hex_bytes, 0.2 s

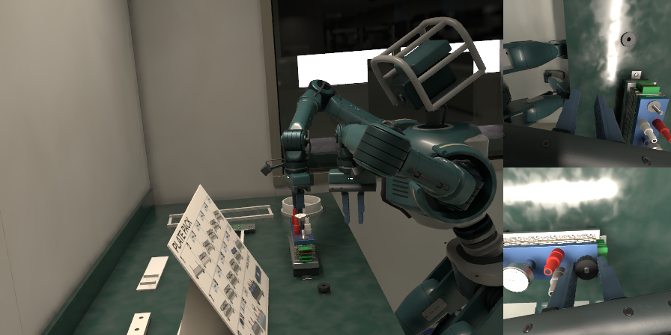R 98 469 1488, 0 100 0, -18 0 98, 29. L 218 429 1282, 0 100 0, -97 0 25, 22. Base. Camera 1365, -2 21 98, 100 8 0

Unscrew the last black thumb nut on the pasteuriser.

80A8027FF7FC7FE2C4FFF800800800800800800CDC800800800
